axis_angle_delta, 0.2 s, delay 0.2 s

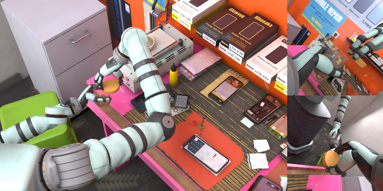R 487 -266 202, 0 0 -100, -26 96 0, 49, tips 10 8 104, 18 70 105, 3 70 105. L 502 -250 143, 1 -100 2, -100 -1 3, 29, tips 13 -11 106, 18 -56 104, 4 -50 105. Camera -422 -506 1262, 63 9 -77, 7 -100 -6

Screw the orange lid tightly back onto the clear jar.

right position: 1.5 4.0 -0.1; rotation: 0.01 -0.02 1.00 16.1; gripper: 3.4; thumb: 0.4 4.1 -1.3; index: -0.1 -2.8 -0.7; middle: 0.1 -1.6 -0.4
left position: 0.0 0.0 0.0; rotation: 0.96 -0.18 -0.21 0.1; gripper: 1.5; thumb: 0.2 -2.8 -0.4; index: -0.1 1.8 -0.5; middle: -0.1 0.9 -0.3
